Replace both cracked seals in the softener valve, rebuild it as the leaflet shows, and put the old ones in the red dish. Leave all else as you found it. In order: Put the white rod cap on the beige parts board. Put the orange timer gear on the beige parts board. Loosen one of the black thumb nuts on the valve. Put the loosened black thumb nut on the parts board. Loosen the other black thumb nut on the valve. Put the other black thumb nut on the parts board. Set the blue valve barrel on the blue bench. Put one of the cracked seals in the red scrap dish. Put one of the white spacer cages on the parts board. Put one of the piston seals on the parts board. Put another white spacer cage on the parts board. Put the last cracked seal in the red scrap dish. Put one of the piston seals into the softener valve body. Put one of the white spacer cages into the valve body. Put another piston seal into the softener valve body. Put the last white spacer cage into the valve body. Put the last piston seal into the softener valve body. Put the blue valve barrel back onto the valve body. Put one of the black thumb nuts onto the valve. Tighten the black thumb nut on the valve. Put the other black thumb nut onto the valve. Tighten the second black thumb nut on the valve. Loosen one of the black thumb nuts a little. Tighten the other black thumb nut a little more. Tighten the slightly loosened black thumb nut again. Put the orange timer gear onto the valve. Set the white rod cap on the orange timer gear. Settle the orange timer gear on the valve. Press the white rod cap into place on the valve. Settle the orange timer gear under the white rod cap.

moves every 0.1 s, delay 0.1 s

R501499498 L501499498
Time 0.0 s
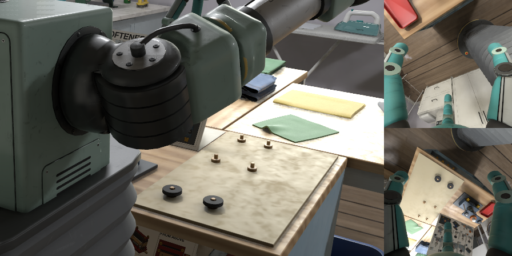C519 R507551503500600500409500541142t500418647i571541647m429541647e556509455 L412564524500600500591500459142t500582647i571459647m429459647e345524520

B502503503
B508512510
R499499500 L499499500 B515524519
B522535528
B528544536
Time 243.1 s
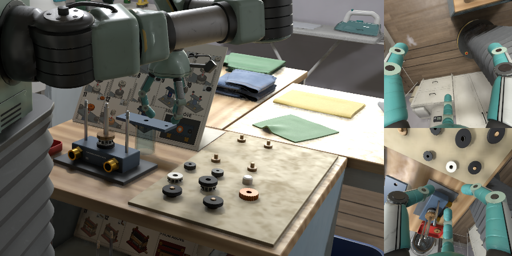C519 R493599561500600500448500414056t500464646i531518646m469518646e536534504 L349564556500600500599500485142t500582647i571459647m429459647e284524534

R466481517
R462489519e475490534
R459496520
R457499521
R456501522
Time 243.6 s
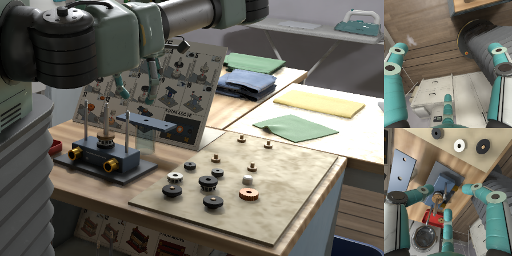C519 R475592570500600500448500414057t500463646i532518646m468518646e524528520 L348564556500600500599500485142t500582647i571459647m429459647e284524534

R457504522
R462509520
R469516516
R479525510
R488533506
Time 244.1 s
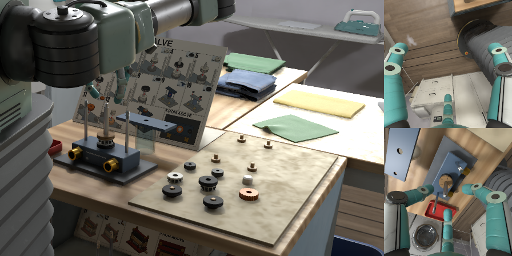C519 R458598578500600500448500414057t500463646i532518646m468518646e511532532 L348564556500600500599500485142t500582647i571459647m429459647e284524534

R495537502
R499537500
R500530499
R500522498
R500511499
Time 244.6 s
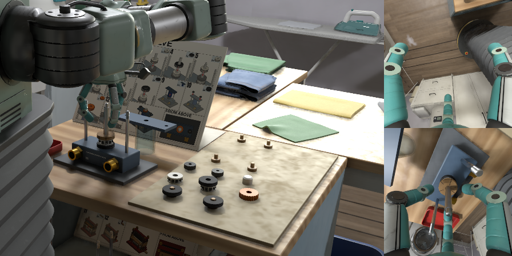C519 R456613579500600500448500414057t500463646i532518646m468518646e509541534 L348564556500600500599500485142t500582647i571459647m429459647e284524534

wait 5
R501499498
hold
hold
hold
hold
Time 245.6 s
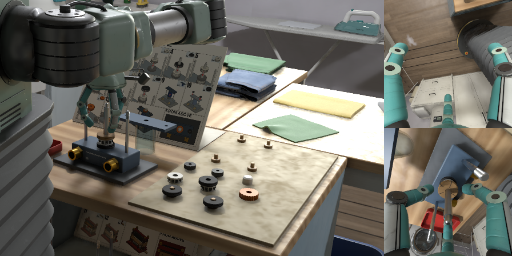C519 R456615579500600500448500414057t500463646i532518646m468518646e509542534 L348564556500600500599500485142t500582647i571459647m429459647e284524534

R501501499
R501503498
R501505498
R501505498
R501505499
R501505499
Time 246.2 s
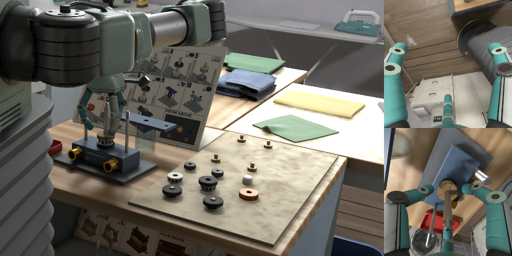C519 R457617579500600500448500414057t500463646i532518646m468518646e509544534 L348564556500600500599500485142t500582647i571459647m429459647e284524534

R501505499
R500505498
R500505498
R500505498
R501505499
